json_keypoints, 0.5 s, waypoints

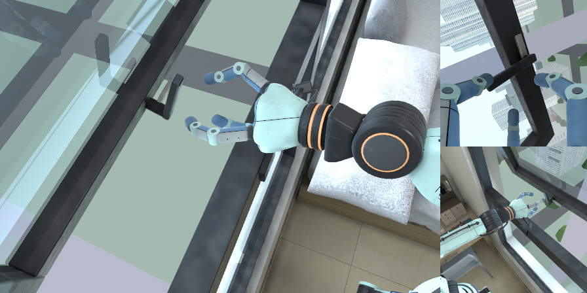R 597 -67 1509, 97 -1 -25, -15 78 -61, 66, tips 0 -41 147, 36 21 147, -36 20 147. Camera 424 184 1955, 26 -39 -88, -91 -39 -10
{"arm": {"points": [480.3, -66.2, 1538.4, 602.9, -100.9, 1535.5, 590.2, -33.8, 1482.5], "thumb": [0.0, -41.0, 147.1], "index": [36.0, 20.9, 146.9], "middle": [-35.7, 20.4, 146.8]}}

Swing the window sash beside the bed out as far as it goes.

{"arm": {"points": [404.7, -65.0, 1549.1, 526.7, -100.1, 1535.2, 508.9, -32.6, 1482.8], "thumb": [0.0, -41.7, 147.3], "index": [35.9, 20.4, 147.0], "middle": [-36.0, 21.1, 146.8]}}
